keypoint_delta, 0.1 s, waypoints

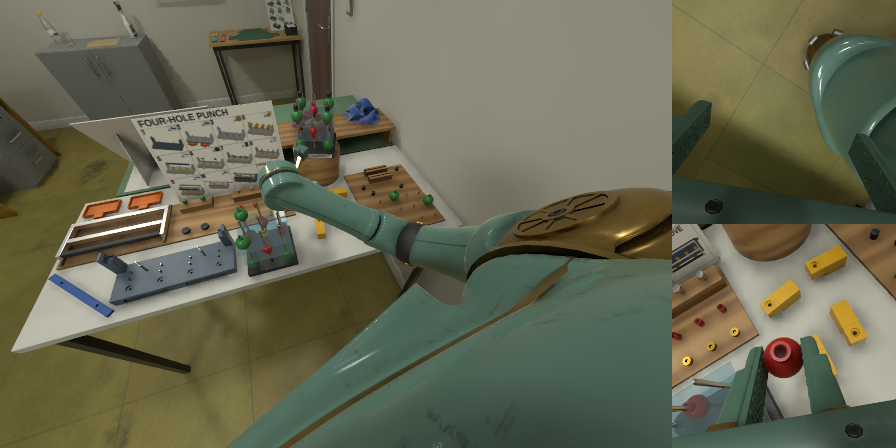R -91 438 457, 4 74 67, 100 0 -5, 27. L -293 669 -246, 0 100 0, 79 0 62, 110. Base. Head -38 51. Camera 1418, 0 78 63, 100 0 0

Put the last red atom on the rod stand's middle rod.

R406483445468499487448500507 L500500500 E501500
